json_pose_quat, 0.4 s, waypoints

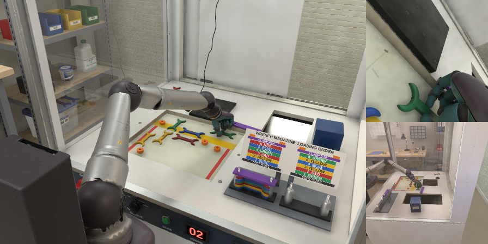R 785 -37 -22, 3 -26 -96, 100 -1 3, 3, tips 18 34 106, 19 59 107, 7 44 64, -10 41 57, -21 40 52. Base. Camera -337 -417 693, 78 40 -49, 46 -89 1
{"arm": {"position": [0.785, -0.037, -0.022], "rotation": [0.104, 0.707, 0.694, -0.082], "gripper": 0.003, "thumb": [0.018, 0.034, 0.106], "index": [0.019, 0.059, 0.107], "middle": [0.007, 0.044, 0.064], "ring": [-0.010, 0.041, 0.057], "little": [-0.021, 0.040, 0.052]}, "base": [0.000, 0.000, 0.000]}

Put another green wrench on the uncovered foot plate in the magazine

{"arm": {"position": [0.784, -0.039, 0.009], "gripper": 0.000, "thumb": [0.018, 0.034, 0.104], "index": [0.019, 0.055, 0.105], "middle": [0.007, 0.045, 0.063], "ring": [-0.011, 0.043, 0.056], "little": [-0.021, 0.041, 0.052]}}
